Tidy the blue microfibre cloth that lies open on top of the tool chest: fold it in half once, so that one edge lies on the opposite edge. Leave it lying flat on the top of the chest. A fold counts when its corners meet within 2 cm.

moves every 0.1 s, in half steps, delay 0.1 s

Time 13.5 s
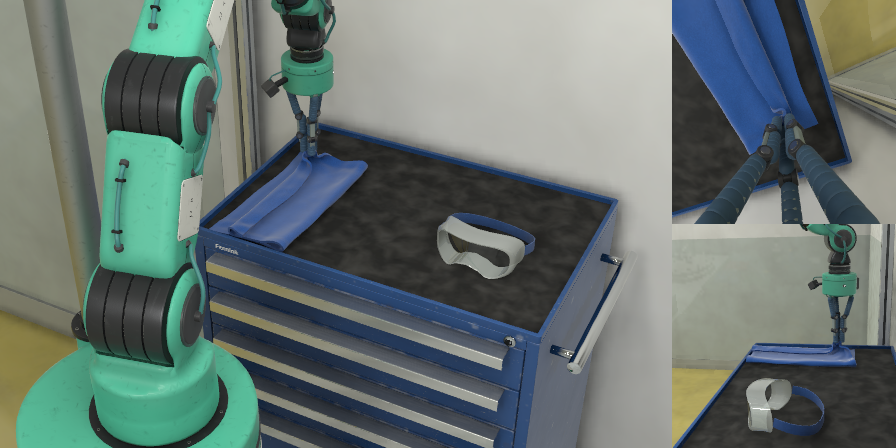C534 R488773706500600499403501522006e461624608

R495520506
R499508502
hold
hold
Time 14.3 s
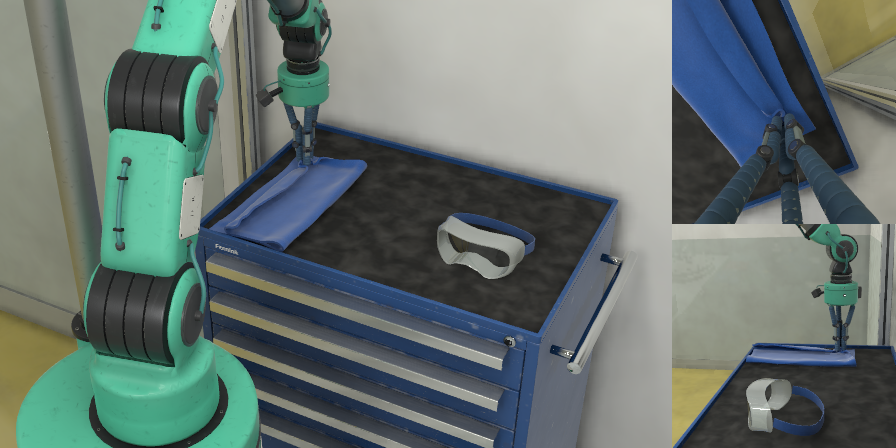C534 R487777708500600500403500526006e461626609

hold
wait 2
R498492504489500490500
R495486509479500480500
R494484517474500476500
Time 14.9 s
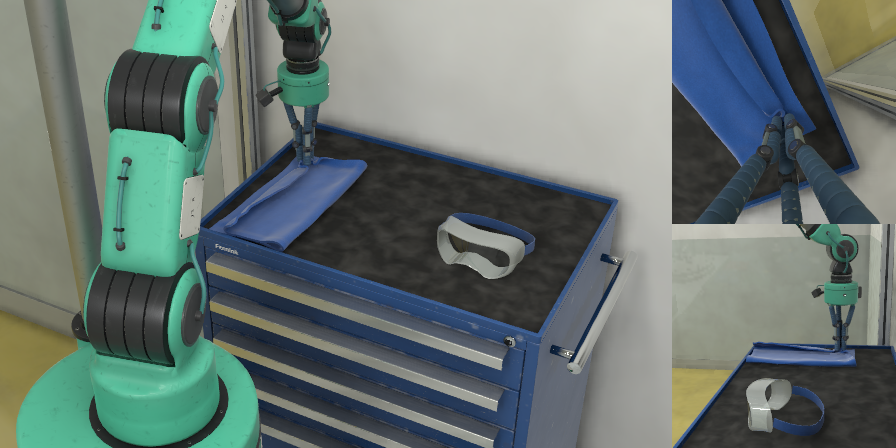C534 R487776708504600495403505526006e459627612

R495486518473500475500
R495490522473500475500
R493500523473500475500
R495506518473500473500
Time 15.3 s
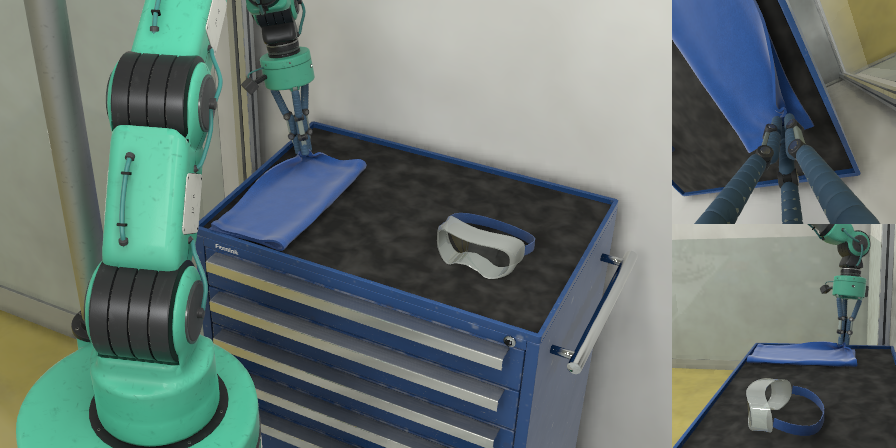C534 R485774712521595476406527522006e453637624

R496508512474500476500
R497506505484500483500
R502502501
hold
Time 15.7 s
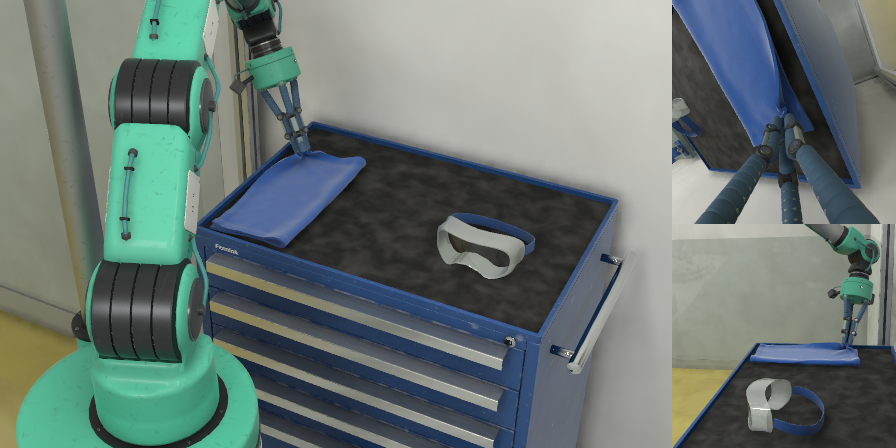C534 R485775714534587463411542518006e449646632

hold
hold
hold
R500500500500500500522
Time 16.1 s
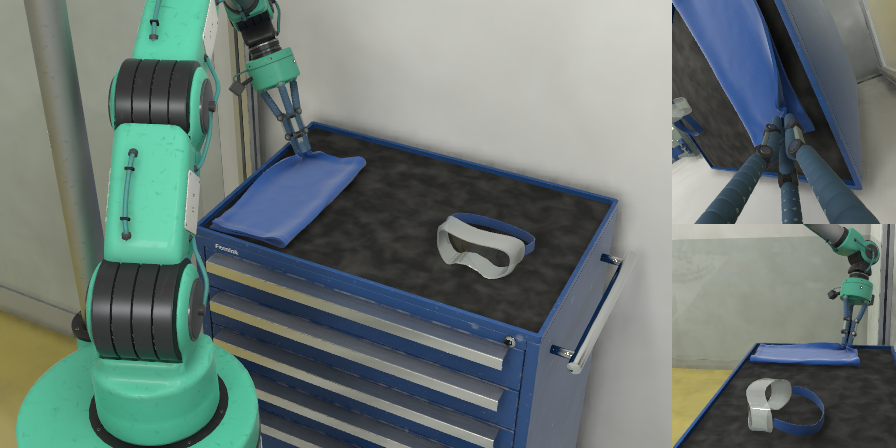C534 R485775714534587463411542518006e449646632

hold
hold
hold
hold
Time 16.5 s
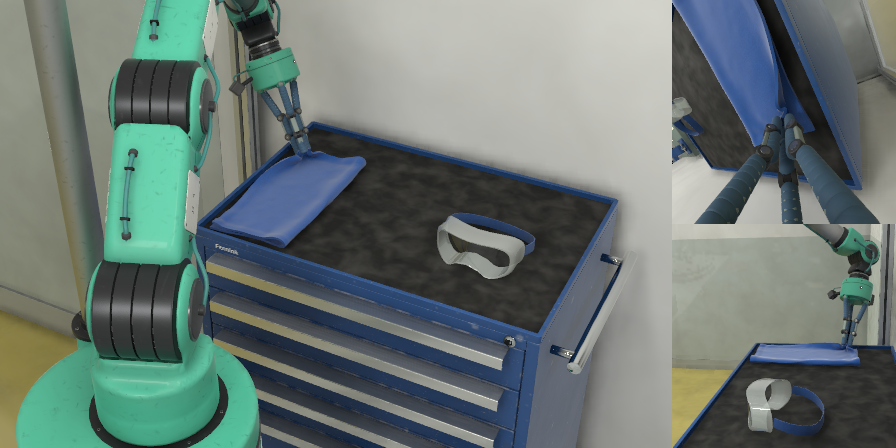C534 R485775714534587463411542518011e449646632

hold
hold
hold
R496486503
R493464510501500503500
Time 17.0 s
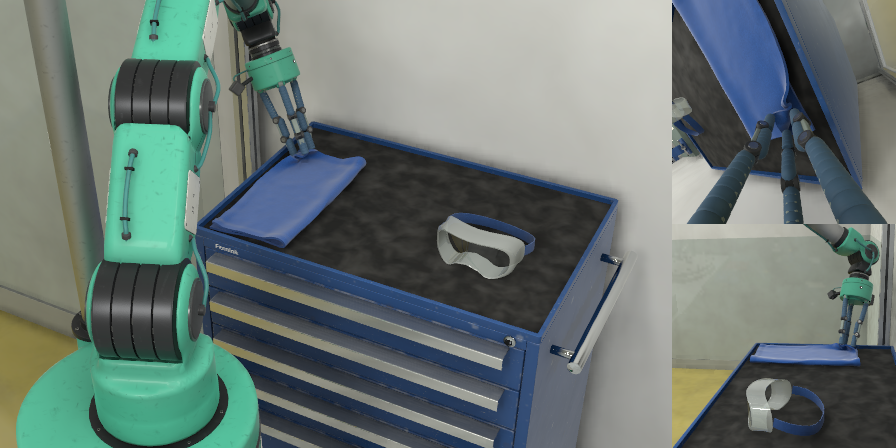C534 R485775714534586463411542518028e449646632

R501446507507500508500
R521438495515500514500
R546450476521500520500
R563476465523500521500
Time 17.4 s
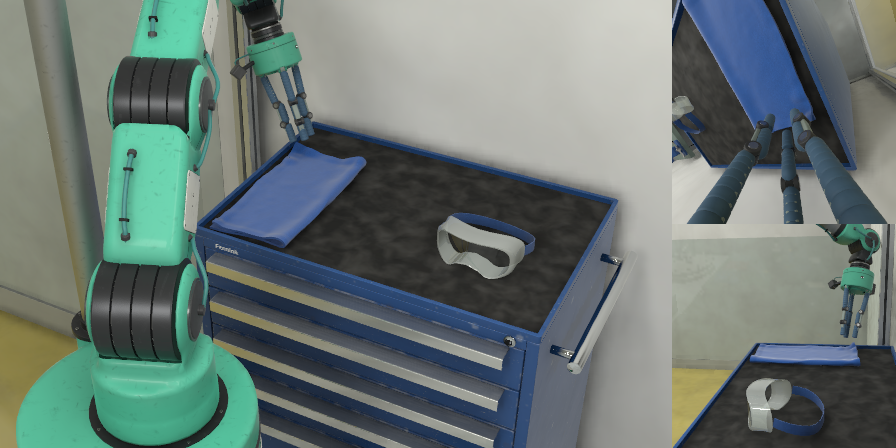C534 R487764715528591470408535520028e453635623

R572508461523500521500
R572528461522500523500
R563540465524500524500
R550554472525500522500
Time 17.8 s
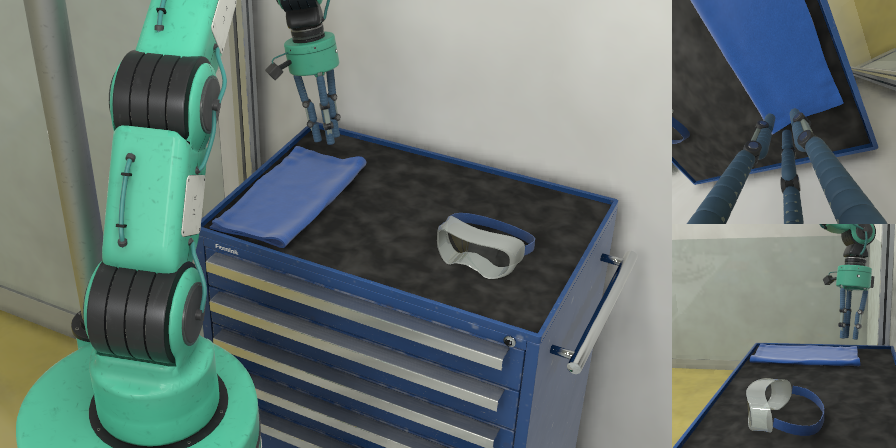C534 R502767706513598486404516524028e465627611

R534556482520500517500
R519552489516500513500
R508536497510500507500
hold
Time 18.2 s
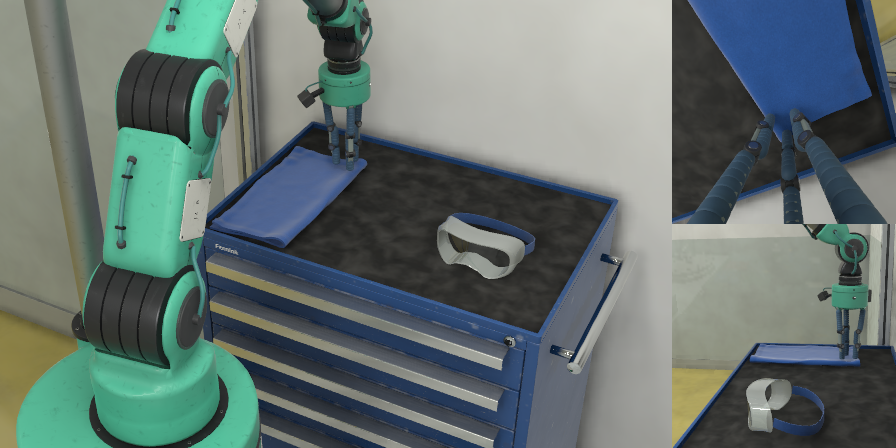C534 R508778703501600499403501526028e472627608

hold
Re504496506
hold
hold
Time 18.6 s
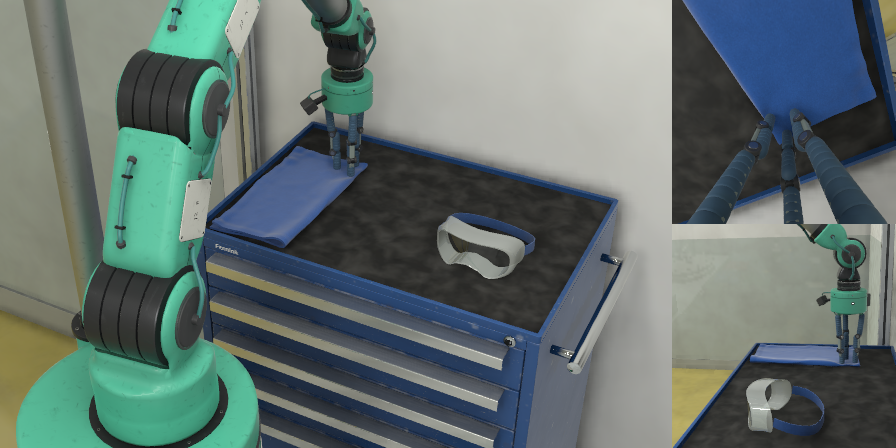C534 R508778703501600500403500526028e472627608

hold
R496474494
R497444485
R500418469
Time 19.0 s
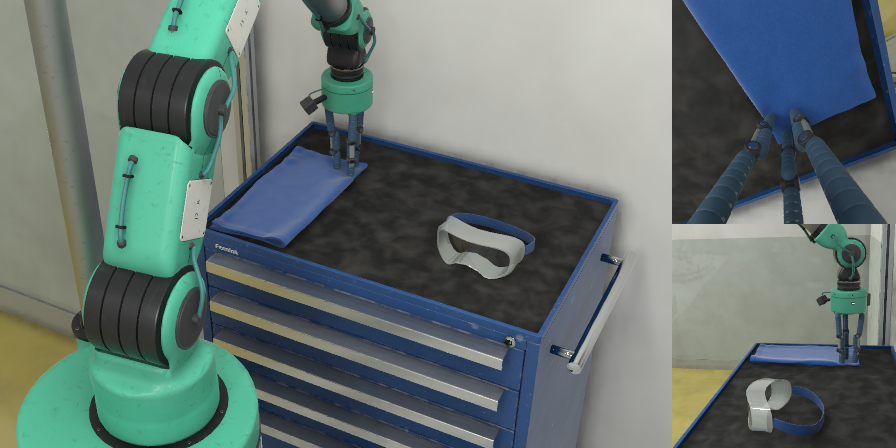C534 R508775702501600500403501526028e471624605

R503414454499500502527
R504418435
R507424420499500502540
R510438411497500501540
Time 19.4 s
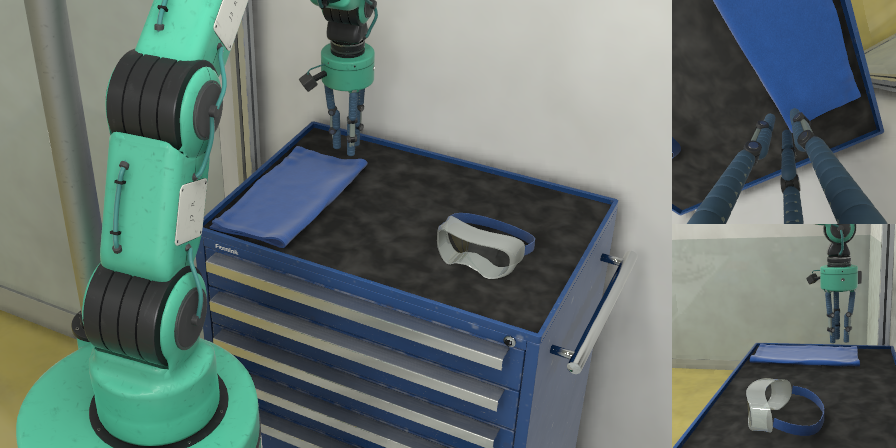C534 R508758691500600501403500525033e467612590

R511452409497500501540
R511464418498500499540
R511474431498502499540
R507486461497500501533
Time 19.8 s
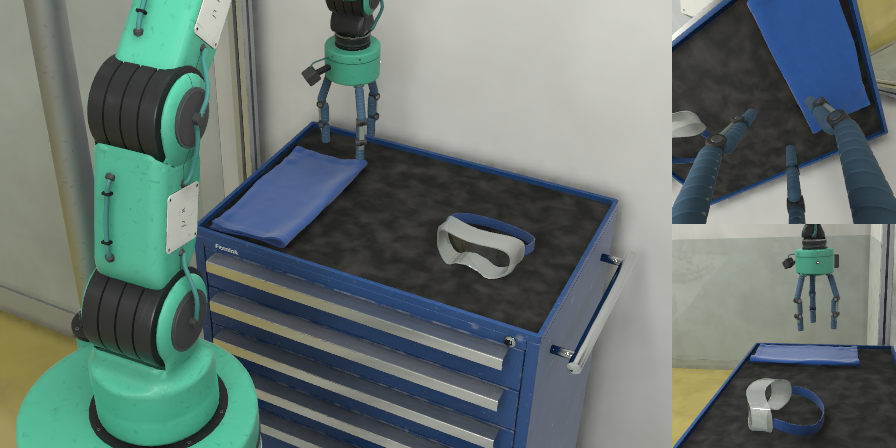C534 R511748674500600501403500526107e464604575

R501496485
hold
hold
hold
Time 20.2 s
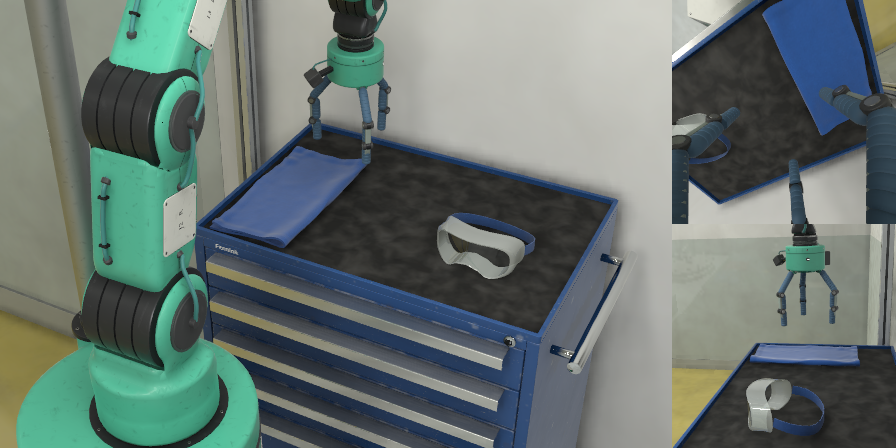C534 R511747670500600500403500526128e464603574

hold
hold
hold
hold
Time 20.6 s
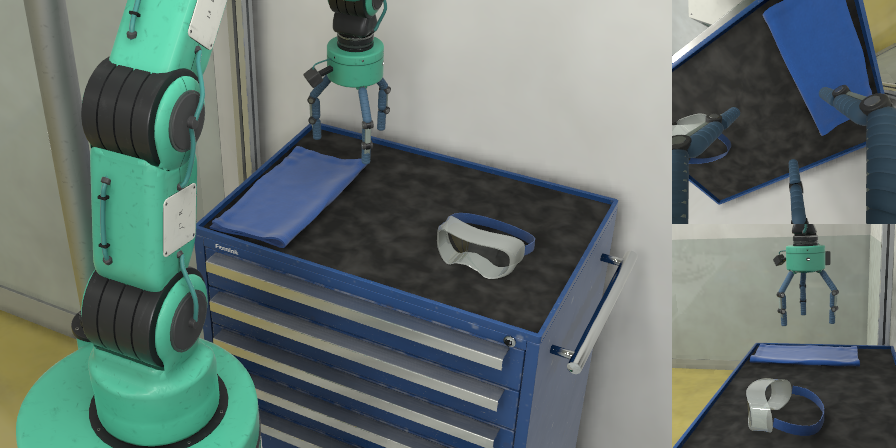C534 R511747670500600500403500526128e464603574

hold
hold
hold
hold
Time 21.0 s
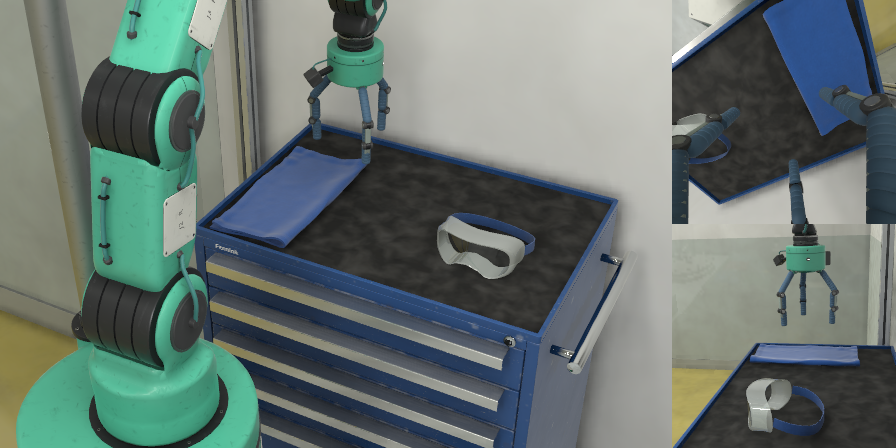C534 R511747670500600500403500526128e464603574

hold
hold
hold
hold
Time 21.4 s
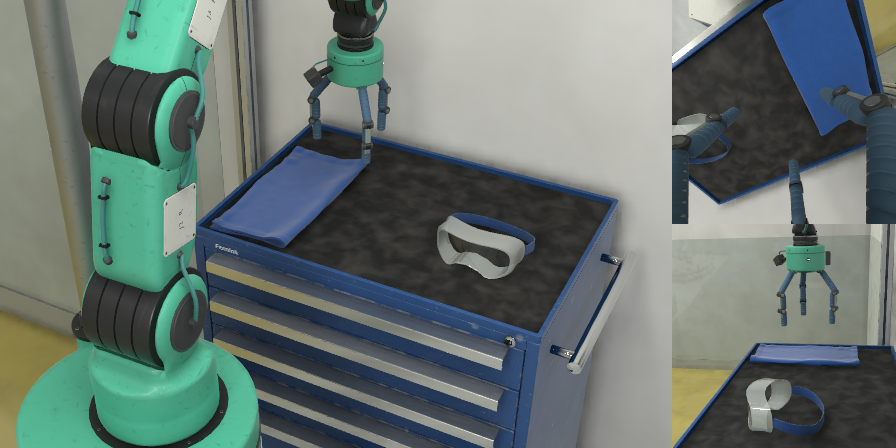C534 R511747670500600500403500526128e464603574

done
